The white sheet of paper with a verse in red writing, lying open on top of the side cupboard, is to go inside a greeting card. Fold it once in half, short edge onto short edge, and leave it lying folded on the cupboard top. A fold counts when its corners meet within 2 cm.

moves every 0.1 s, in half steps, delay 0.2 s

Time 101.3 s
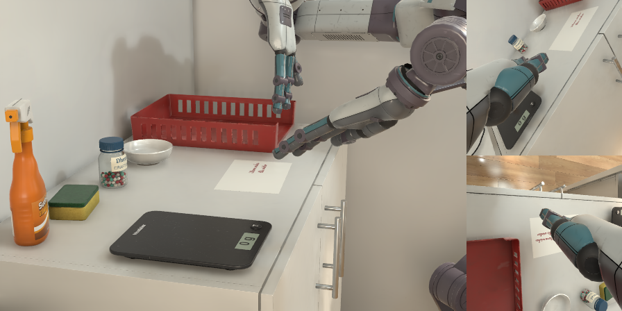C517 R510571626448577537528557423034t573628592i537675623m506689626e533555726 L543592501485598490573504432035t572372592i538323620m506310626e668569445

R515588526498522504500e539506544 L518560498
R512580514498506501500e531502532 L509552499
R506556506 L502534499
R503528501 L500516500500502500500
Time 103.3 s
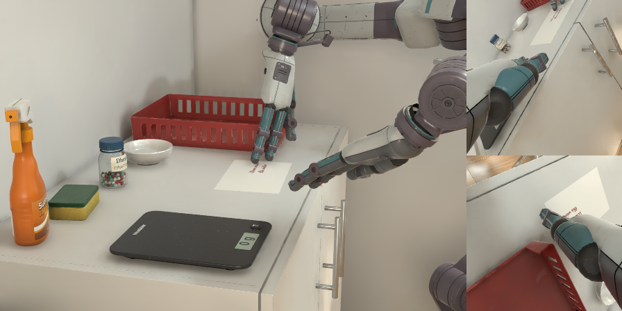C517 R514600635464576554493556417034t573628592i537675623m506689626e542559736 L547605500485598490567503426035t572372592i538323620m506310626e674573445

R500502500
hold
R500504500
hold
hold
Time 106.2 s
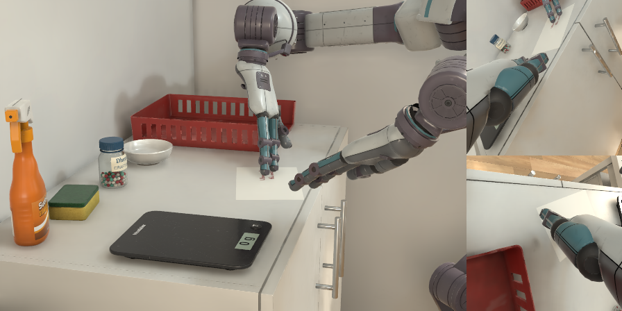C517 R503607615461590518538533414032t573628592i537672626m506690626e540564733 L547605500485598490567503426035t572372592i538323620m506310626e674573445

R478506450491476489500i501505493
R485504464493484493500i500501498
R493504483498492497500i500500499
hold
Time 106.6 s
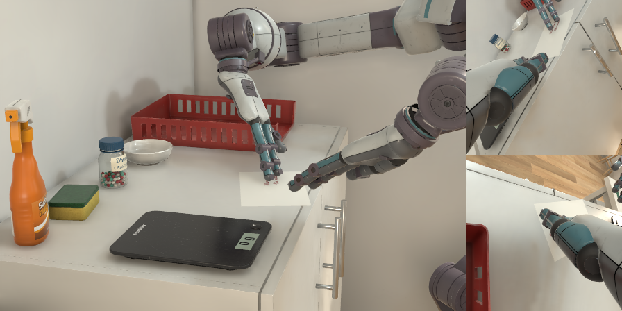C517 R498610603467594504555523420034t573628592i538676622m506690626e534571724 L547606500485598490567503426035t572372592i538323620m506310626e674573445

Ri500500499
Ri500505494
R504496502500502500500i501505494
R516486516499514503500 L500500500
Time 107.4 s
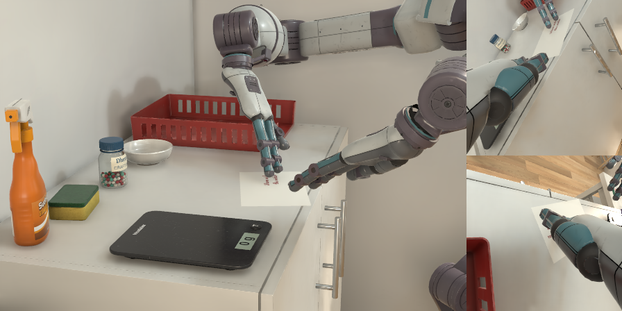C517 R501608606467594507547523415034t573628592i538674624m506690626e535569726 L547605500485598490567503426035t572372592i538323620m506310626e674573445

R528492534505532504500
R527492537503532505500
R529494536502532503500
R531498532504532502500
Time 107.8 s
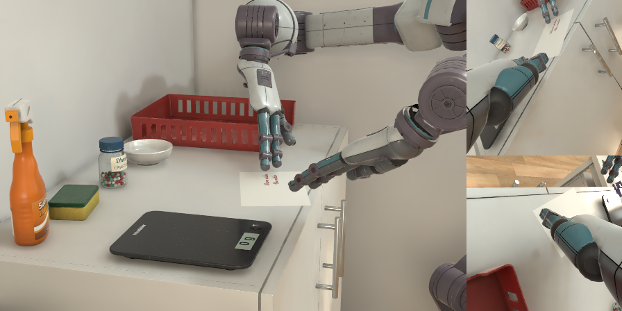C517 R507606614467593518525527407033t573628592i537674624m506690626e541565733 L547605500485598491567503426035t572372592i538323620m506310626e674573445

R532502527504530502500
R520502515503518501500
hold
hold
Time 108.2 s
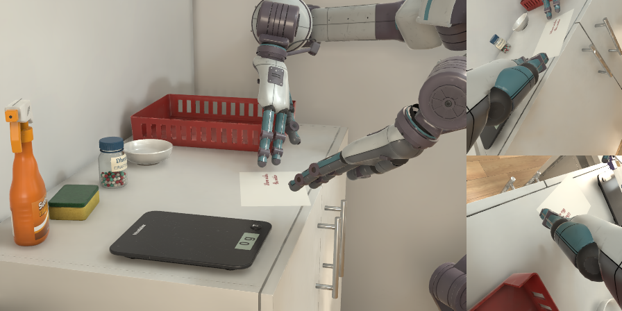C517 R513605620470592527504529404033t573628592i537674624m506690626e546560739 L547605500485598491567503426035t572372592i538323620m506310626e674573445

hold
R502504499500502500500
R508514497500506500500
R512522497502508499500
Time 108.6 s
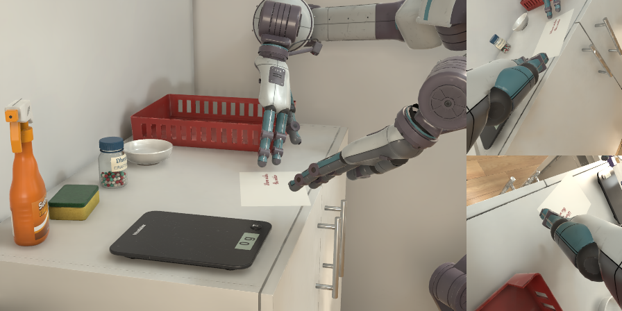C517 R514605621470592527503529404033t573628592i537674624m506690626e546560740 L547605500485598490567503426035t572372592i538323620m506310626e674573445

R508518497
R503506498500502500500
hold
hold
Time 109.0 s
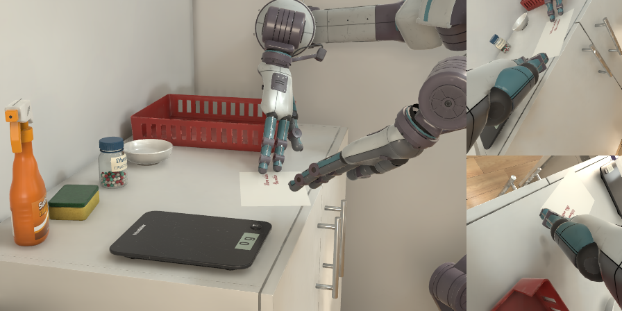C517 R515609620472592529499530405033t573628592i537674624m506690626e546561739 L547605500485598490567503426035t572372592i538323620m506310626e674573445

R500502500
R500502500
hold
hold
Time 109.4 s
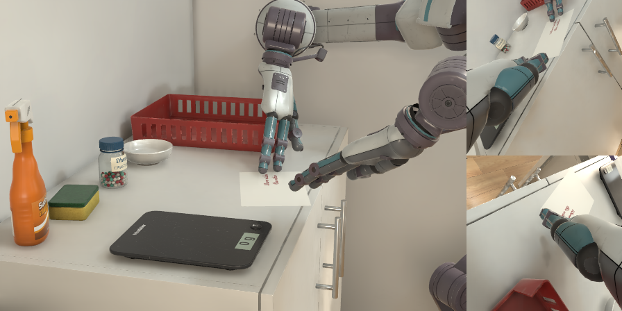C517 R515609620472592529499530404033t573628592i537674624m506690626e546561739 L547605500485598490567503426035t572372592i538323620m506310626e674573445

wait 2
R500502500
R500504500
hold
Ri501504495
Ri501504494
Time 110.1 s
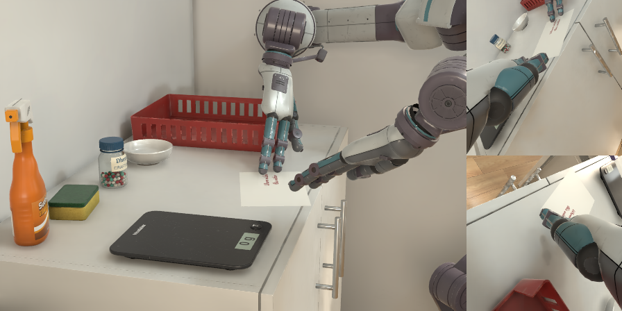C517 R516609620472592529499529404033t573628592i537674624m506690626e546561739 L547605500485598490567503426035t572372592i538323620m506310626e674573445

Ri501504493
Ri501502496
Ri501502495
R500502500i501502494
Ri500503494
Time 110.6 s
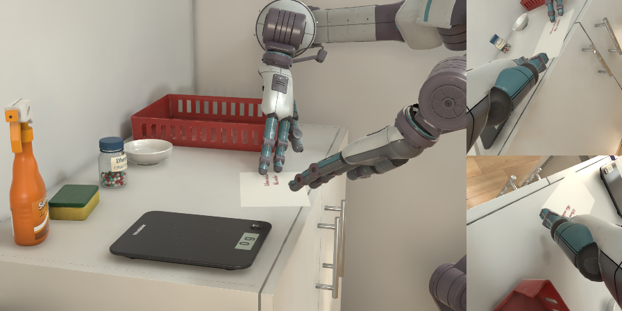C517 R516609620472592528499529404034t573628592i537675622m506690626e546561739 L547605500485598490567503426035t572372592i538323620m506310626e674573445

R500504500i500501499
Ri499498504
Ri500498504
Ri500500501
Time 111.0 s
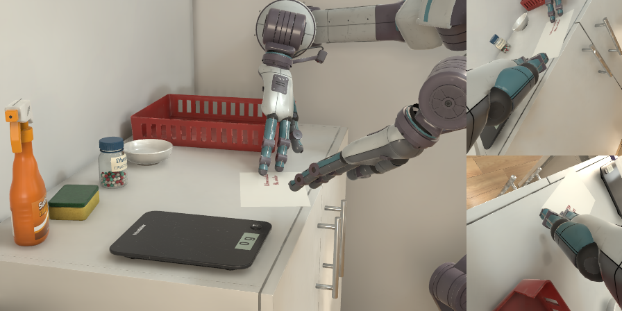C517 R516609620472592528499529404036t573628592i538678617m506690625e546561740 L547605500485598490567503426035t572372592i538323620m506310626e674573445

Rm501499500
hold
R500502500m501499501
hold
R495502496502494499500
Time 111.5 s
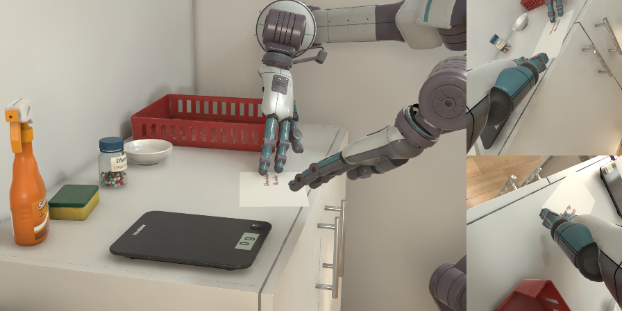C517 R516610620472592528499529404035t573628592i538678619m506690625e546561740 L547605500485598490567503426035t572372592i538323620m506310626e674573445

R488504493502486499500m501499501
R480504485502476499500
R473504477502470499500
R469504472502464499500m502499502
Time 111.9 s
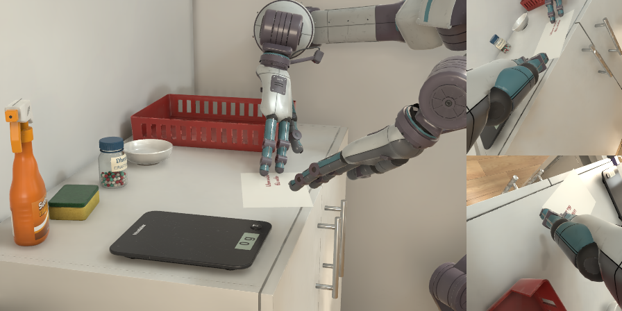C517 R514610619470592526505529404035t573628592i538678619m506690625e546562739 L548605500485598490567503426035t572372592i538323620m506310626e674573445

R469504468503464501500
R476502471503470501500
R483502475503476501500
R490504485503486501500
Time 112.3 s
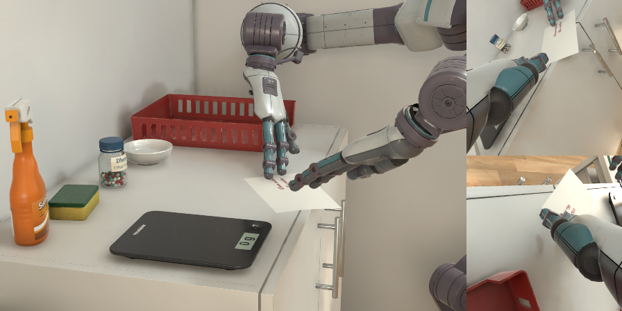C517 R508610613465592518528528408036t573628592i538678619m506690625e542566734 L547605500485598490567503426035t572372592i538323620m506310626e674573445

R496504493m501498501
hold
hold
hold
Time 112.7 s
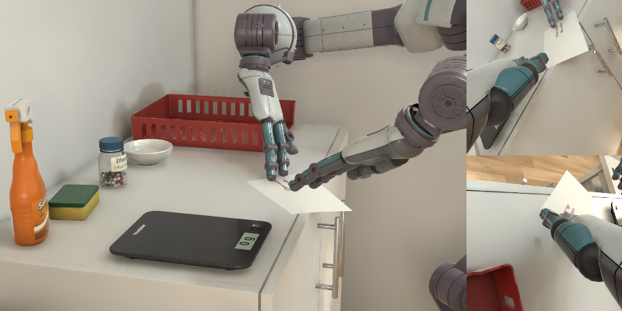C517 R506610610464592514536528411035t573628592i538678619m507690626e539568731 L547605500485598490567503426035t572372592i538323620m506310626e674573445

R498504501 L514510507503500501500
L532520515506500501500
Rm501497504 L554534524507498503500e562500499
Rm501498503 L565544529509498503500e575496500
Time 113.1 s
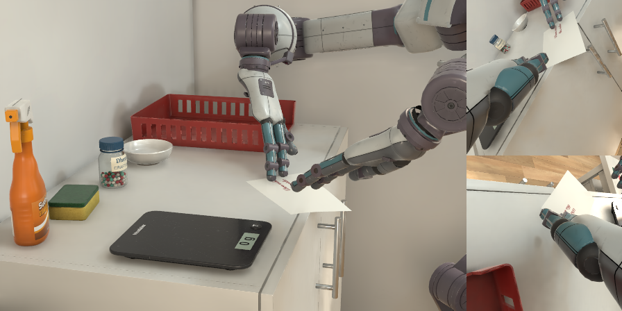C517 R506610610464592514536528411035t573628592i538678619m507690625e539568730 L549607501485598492568504426035t572372592i538323620m506310626e675574445

R501504502m501497504 L567556532512500504500e582498503
Rm500498503 L559564530512500504500
L547576524512500504500
L534582523512500504500
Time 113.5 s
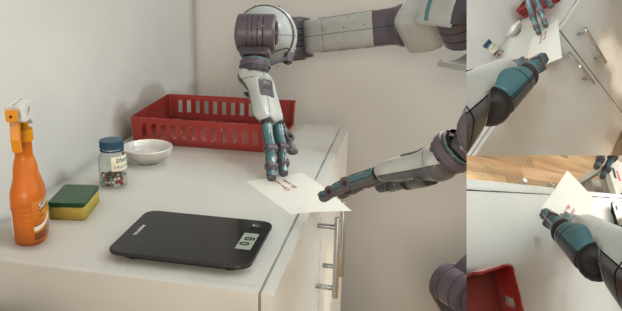C517 R506610610464592514536528411035t573628592i538678619m506690625e539568731 L562616507482598498568511427035t572372592i538323620m506310626e689573445

L516578535511500505500
L502564549507500503500
Rm501498502 L491538552504500502500
R498506501 L487512542
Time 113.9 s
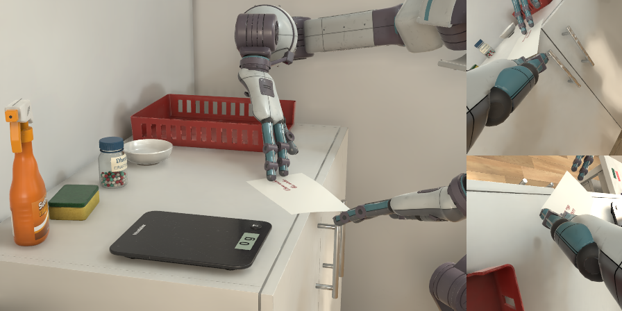C517 R506610610464592514536528411035t573628592i538678619m506689626e539568731 L568632514479598505568519429035t572372592i538323620m506310626e699577447

L488486529e473502499
R498504501 L492474520e481494496
R498504501 L494464509
L498462504
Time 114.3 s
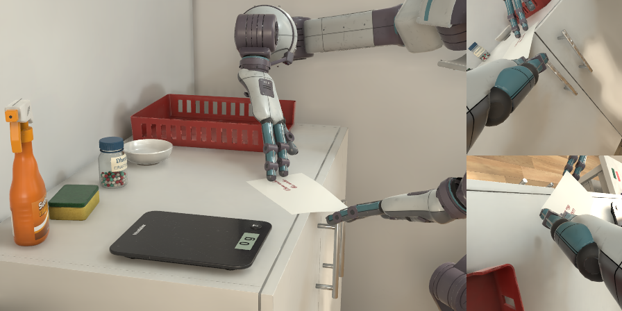C517 R506610610464592514536527411035t573628592i538678619m506690626e539568731 L565633522478597506568520429035t572372592i538323620m506310626e694582448

Rm501498503 L500460500
R498504501 L497462499
R492504503 L486470500
R484504506m502499501 L474482501
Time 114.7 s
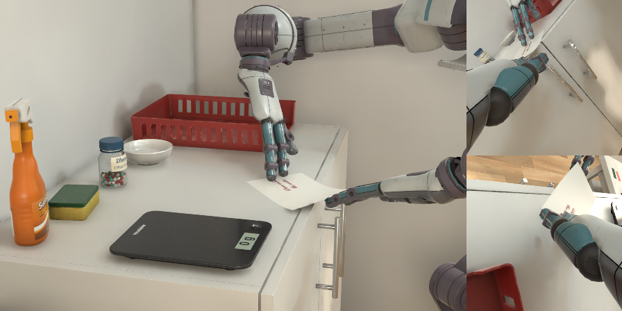C517 R506610610464592514536528411035t573628592i538678619m506690626e539568731 L565625523478597506568520429035t572372592i538323620m506310626e693580447

R476504507m501497503 L458492502
R468504510 L445492503
R463504510m500496504 L436490505
R460504512 L435492503
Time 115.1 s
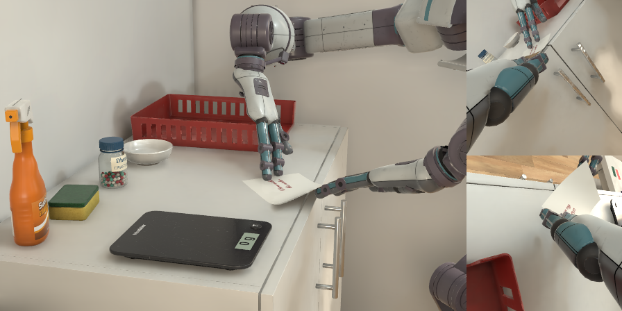C517 R503610611464592514536528411036t573628592i538678619m507691625e539568731 L559622523478597506568520429035t572372592i538323620m506310626e687580447

R462504511 L436494502500500500500
R466504511 L443494502e444506506
R480504506 L465496502
R491504504
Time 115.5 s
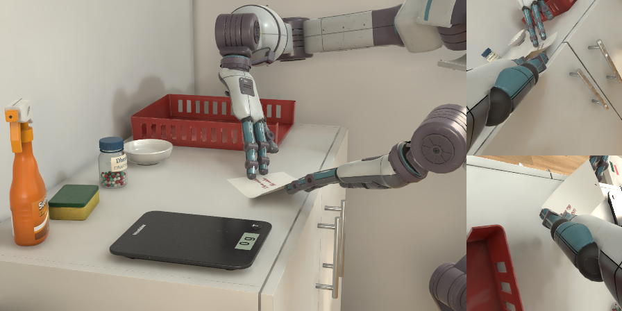C517 R496610613464592514536528411035t573628592i538678619m507690625e539568730 L546620524479598507568520429035t572372592i538323620m506310626e674585448

Rm500496504
hold
hold
Rm500496505
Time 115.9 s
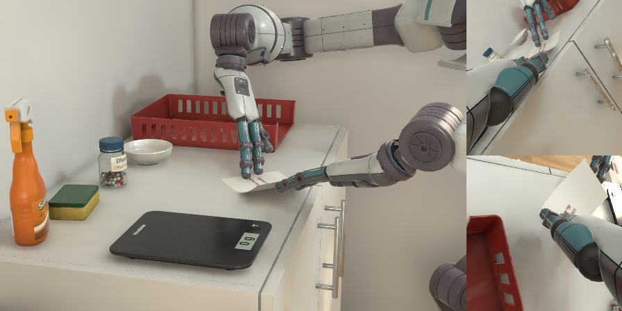C517 R494610613464592514536528411035t573628592i538678619m506689625e539568730 L543620524479597506568520429035t572372592i538323620m506310626e669585449

L498494501499500498500
L498482504497500499500
L494468509494500499500
Rm500497504 L491454516491500497500
L488444522489500495500
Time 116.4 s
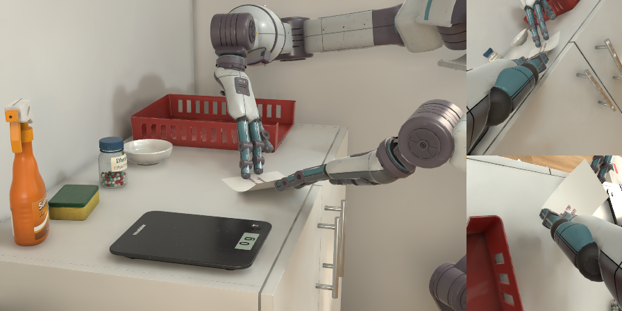C517 R494610613464592514536527411035t573628592i538678619m506689626e539568730 L543618524479598506568519429035t572372592i538323620m506310626e669584449

Rm500497503 L487444528489500495500
Rm500498502 L486448533487500494500
L486450536487500494500
Rm501497503 L483456543487500494500e425468510
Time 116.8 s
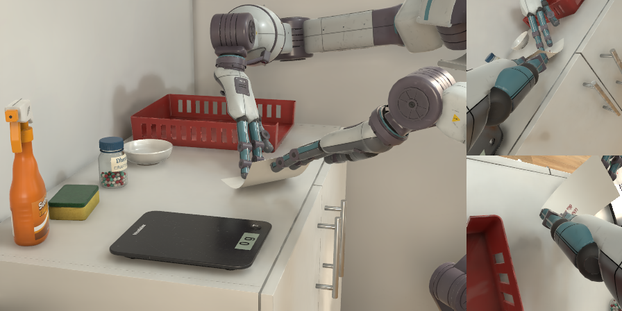C517 R494610613464592514536527411035t573628592i538678619m506689627e539568730 L541608528481598499568512428035t572372592i538323620m506310626e660580449

L480462549487502494500
Rm501497503 L476472554484502494500
L476484557483500492500
L477502556483500492500
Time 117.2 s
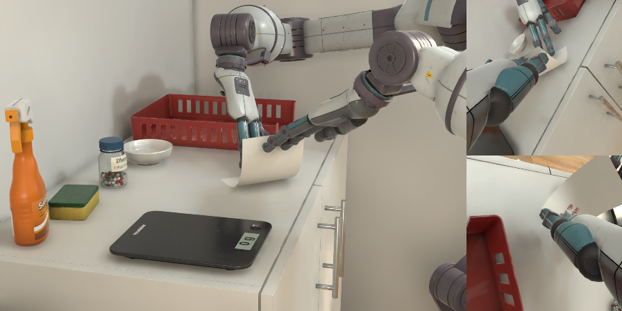C517 R494610613464592514536527411035t573628592i538678619m506689626e539569730 L538599536485598489568502427035t572372592i538323620m506310626e645575451

L478518553484500494500
L482530541488500496500
L491532526493500497500
Rm501497504 L497526509497500499500
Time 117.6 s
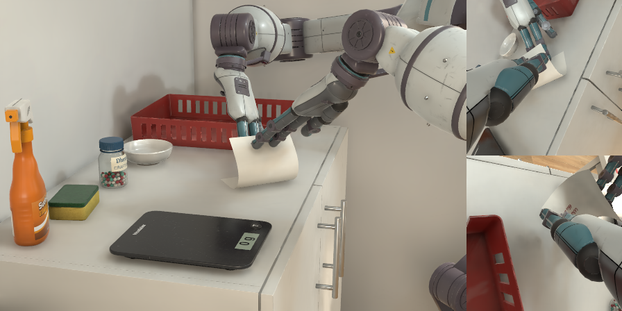C517 R494610613464592514536528411035t573628592i538678619m506689625e539569730 L533598547491597478568490427035t572372592i538323620m506310626e627572458

hold
hold
L498500501
Rm502497503
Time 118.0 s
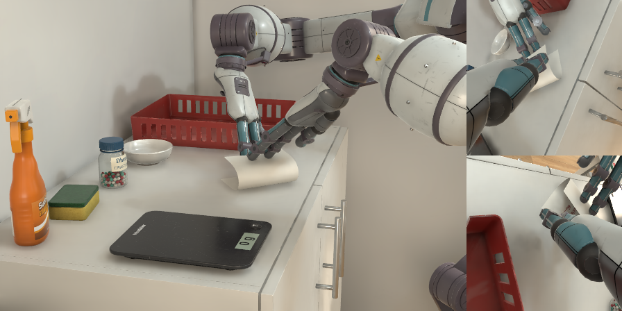C517 R494610613464592514536528411035t573628592i538678619m506690626e539568730 L532603550492596474568487428035t572372592i538323620m506310626e623573460

hold
L500500500
L498502504
L495504511500502500500
L493506514
L493504514
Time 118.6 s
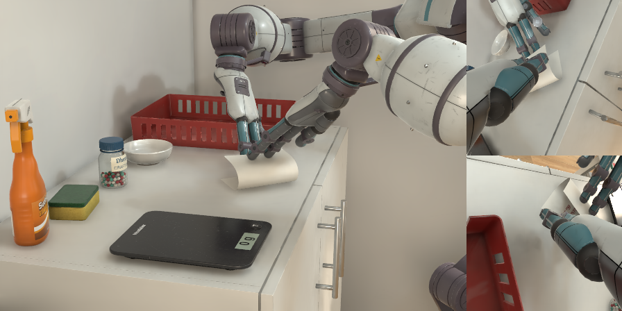C517 R494610613464592514536527411035t573628592i538678619m506689626e539569730 L532603551491596474568487428035t572372592i538323620m506310626e623574460

L493504512
L495506511
R498498501 L497506507
R498492501 L498506504
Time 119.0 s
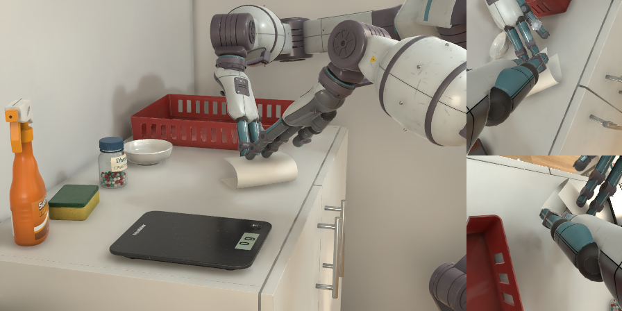C517 R494610613464592514536527411035t573628592i538678619m506689626e539569730 L530604553491596474567487427035t572372592i538323620m506310626e620574462

R499488503m501498503 L498506501
R497488507 L499508503e502498499
R496490519501504502500m499501499 L499508503
R496494534500508500500m499502497 L500508500
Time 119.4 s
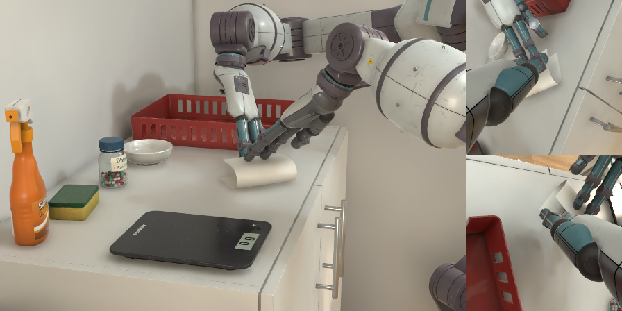C517 R494609614464592515536529411034t573628592i538678619m508687628e538568730 L530605554491596474567487427035t572372592i538323620m506310626e619575463

R498496544500512500500m499502497 L500512500
R501496545500516500500 L500516500497500499500
R507492536500518500500 L500520500496500498500
R512488521500520500500 L501520502495500496500
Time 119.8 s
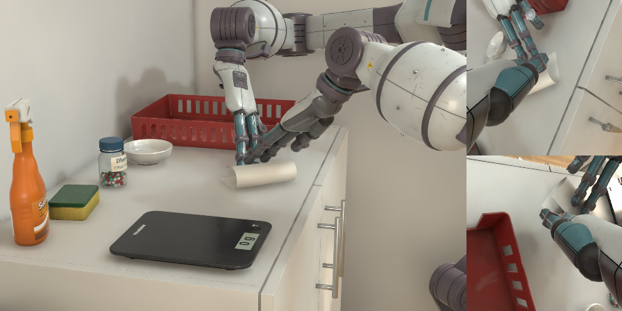C517 R493607620464592517531529409035t573628592i538678619m507689626e542565734 L530607555491596474567487427035t572372592i538323620m506310626e620575463

R516486506500518500500 L501518502493500497500
R516486499500516500500 L498516501492500498500
R514490493 L498512501493500497500
R509494489500504500500 L498508501493502497500
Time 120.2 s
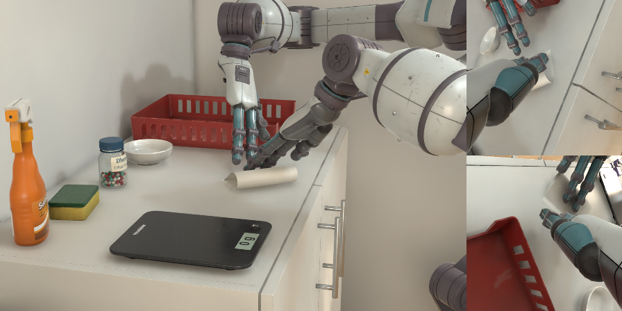C517 R495605625467592522519529406035t573628592i538678619m507689626e546561739 L530611555493595471567483428035t572372592i538323620m506310626e618576464

hold
R499500496 L500502500
hold
R500500500
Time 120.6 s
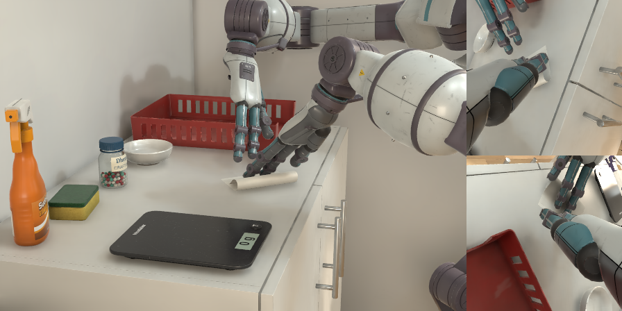C517 R497604623468592523514529405035t573628592i538678619m507689626e545562738 L530613555494594467566479428035t572372592i538323620m506310625e616576465

R501502497
R499506481
R497510463
R495516457 Li499500500m500501501
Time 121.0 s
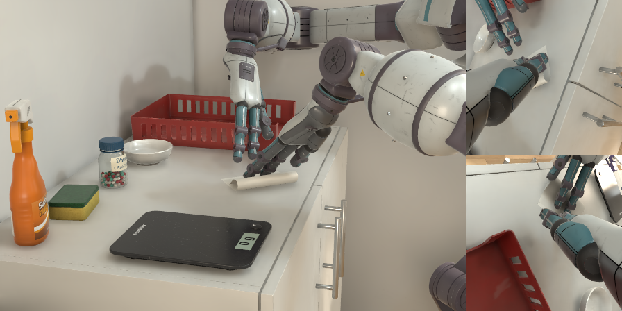C517 R497604623468592523514529405035t573628592i538678619m507689626e545562738 L530613555494594467566479428035t572372592i538323619m506310625e617576465

R495520465
R499522481 Lm501501501
R503518493 L500500500
R500510500
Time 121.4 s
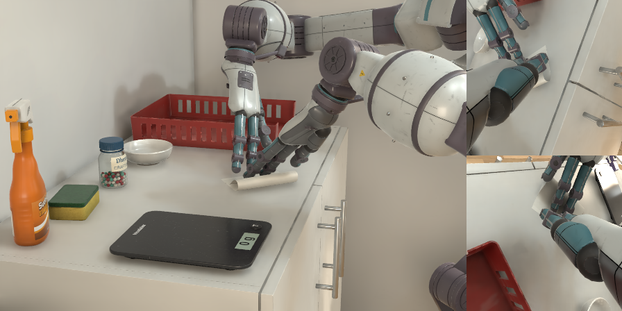C517 R497607615468592523514529405035t573628592i538678619m507689626e540567732 L530613555494594467566479428035t572372592i537323619m506310626e617576465

R500504500
Li501500500
hold
hold
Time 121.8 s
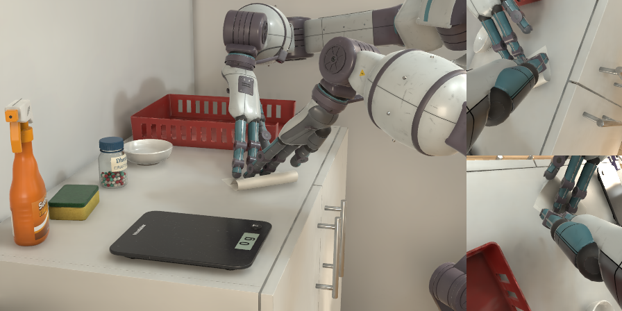C517 R497609615468592523515529405035t573628592i538678619m507689626e539568731 L530613555494594467566479428035t572372592i537323619m506310626e617576465

hold
R500502500
R500504500 Lm500501501
R500504500
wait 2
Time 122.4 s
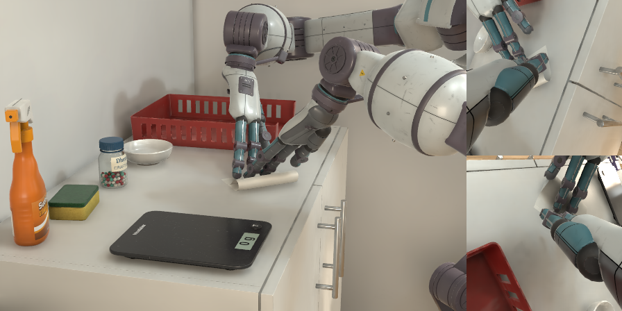C517 R497609615468592523515529405035t573628592i538678619m506690625e540568731 L530613555494594467566479428035t572372592i538322619m506311626e617576465

R500504500501500502500
R500506500501500504500
R501506502499500506500
hold
Ri500499501m500499501
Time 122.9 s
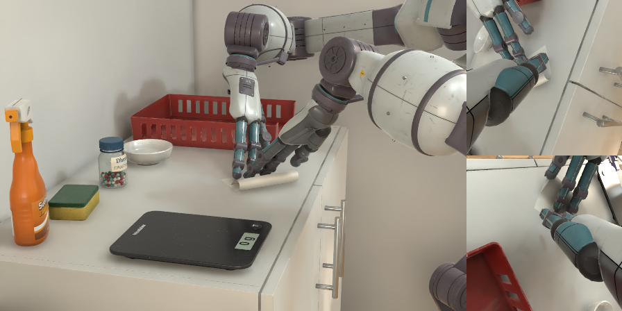C517 R497610615467592522514528405035t573628592i538678619m506690625e540568732 L530613555494594467566479428035t572372592i538322619m506311626e617576465

hold
Rm500499502 Lm501500500
L503498501500496500500
L507494503500492500500
R500504500i500499501 L510492493500490500500
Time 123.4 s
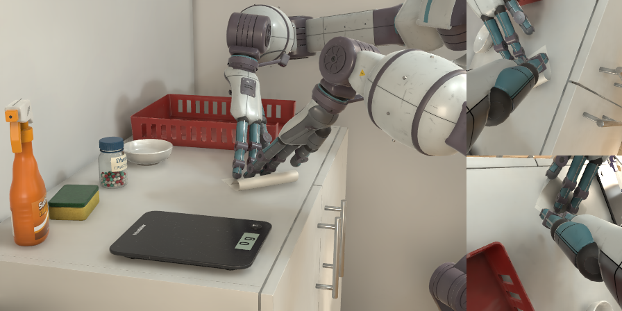C517 R497610615465591521514527405035t573628592i538678619m506690625e541568733 L530613555494594467566479428035t572372592i538322619m506311626e617576465

L513496472m499500500
Rm501499501 L514500449
L515502437e551486465
L514500442e546488472
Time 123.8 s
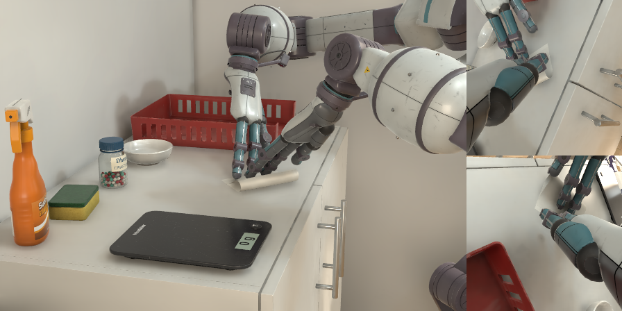C517 R497610615465591521514527405035t573628592i537677619m506690626e541568733 L532611553495594467570480432035t572372592i538322619m507311626e619576463

Rm501498502 L511500459
R498504501 L509508477499500498500
L506514487
L503516491
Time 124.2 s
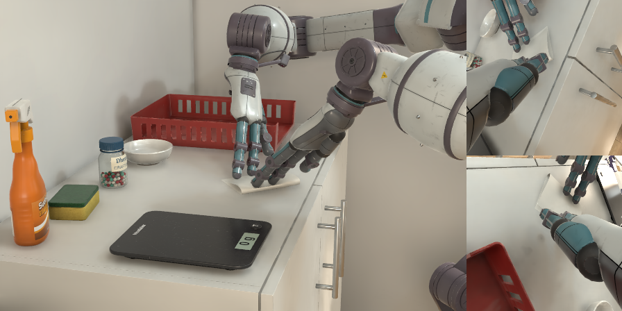C517 R497610615465591521514527405035t573628592i537677619m506690625e541568733 L535611542495594467570480432035t572372592i538322619m506310626e628574458

Rm501498502 L501510494
L501498494i499502502m501501502
L501482494
R500504500m502498502 L504470499
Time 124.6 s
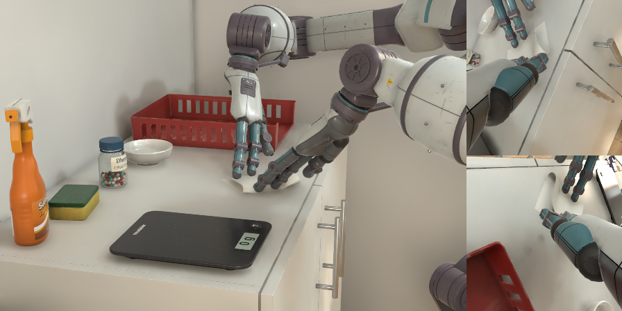C517 R497610615465591521514527405035t573628592i537677619m506690626e541568733 L536613540495594468570480431036t572372592i538321618m506309624e631575457

L512464511m500501501
L522472529i501500500
L526482550m500500499
Rm501499502 L526498557e473498513
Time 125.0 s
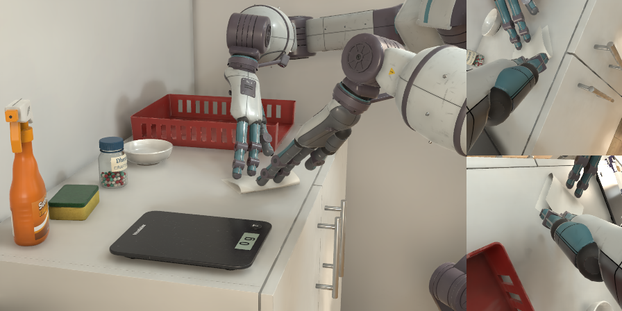C517 R497610615465591521514527405035t573628592i537677619m506689626e541568733 L537608540495594467570479432034t572372592i537323620m507311627e630573456

Ri501500501 L520510544
R498504501 L513518523
L507524503
Ri501500500 L504522488
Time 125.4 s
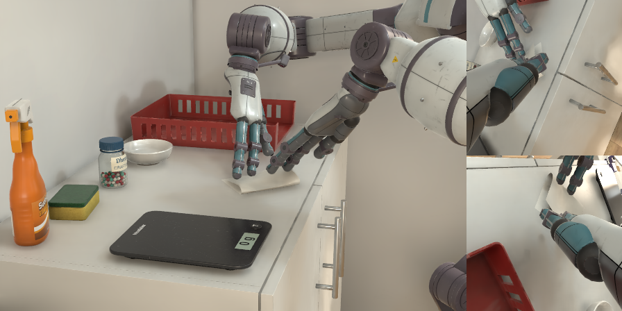C517 R497610615465591521514527405035t573628592i538677619m506690626e541568733 L542607550496594466570479432034t572372592i538323620m507311626e626572458

Ri500501499m501499501 L508516480
Ri500501498 L510510479
L510506479
R500504500 L507508481
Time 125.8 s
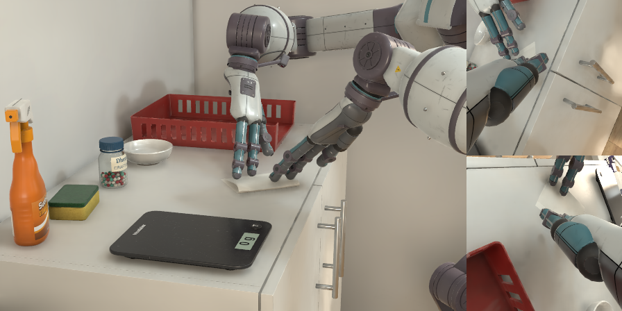C517 R497610615465592520514527405036t573628592i538678619m506690626e541568733 L544611549496594467570479432034t572372592i538323620m507311626e628575458

Ri500499501 L504514485
Ri500500499 L503514491
Ri500499500 L503508493
L501498494
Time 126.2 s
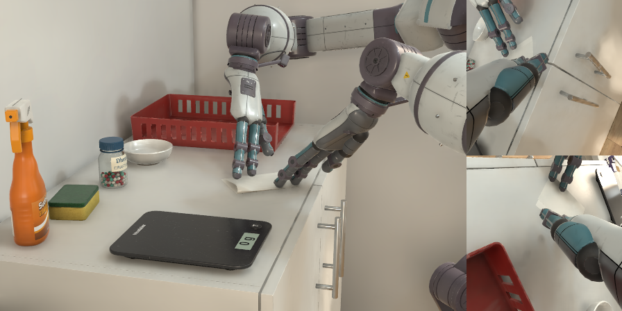C517 R497610615465592520514527405035t573628592i538677620m506689626e541568733 L545613545496594467570479432035t572372592i538323619m507310625e632575456

Ri500501498 L501482494m500501502
Ri500501497 L491470494m499502503
Ri500501497m501500500 L474464493m500501501
Ri500502495 L447472497e462478511
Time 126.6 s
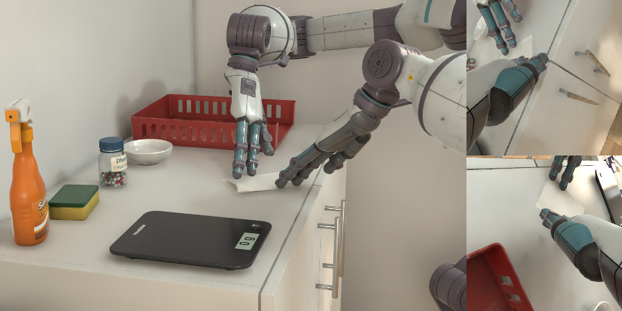C517 R497610614466592520514526405034t573628592i538677621m506689627e541568733 L546612544495594467570480431035t572372592i538323619m507310625e634575455

Ri501503494 L419484501m500499499e443484523
Ri501504491 L414498505e442494529
Ri500500499 L434512506e460502522
Ri500499503 L462520501e482508512
